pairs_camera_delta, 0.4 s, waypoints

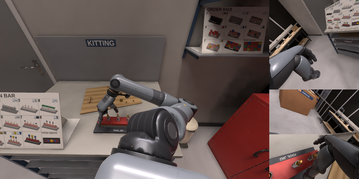R -157 157 573, 0 81 59, -78 37 -50, 70, tips 17 -12 122, 29 105 124, 6 43 75, -13 40 66. L -456 404 -65, 0 80 60, 87 30 -40, 32, tips 17 -22 124, 26 -71 124, 6 -71 124, -13 -40 67. Base. Head -77 36. Camera 1415, 0 -80 -59

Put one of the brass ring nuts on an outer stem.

R: position x=+2 y=-21 z=-4 rotation rx=+0.0 ry=+0.4 rz=+0.3 grip=-17 thumb thumb_x=+0 thumb_y=+15 thumb_z=+2 index index_x=-1 index_y=-8 index_z=+1 middle middle_x=+0 middle_y=+0 middle_z=+0 ring ring_x=+0 ring_y=+0 ring_z=+0 | L: position x=+0 y=+0 z=+0 grip=-1 thumb thumb_x=+0 thumb_y=+0 thumb_z=+0 index index_x=+0 index_y=+0 index_z=+0 middle middle_x=+0 middle_y=+0 middle_z=+0 ring ring_x=+0 ring_y=+0 ring_z=-1 | base forward=+0 left=+0 turn_left=+0.0
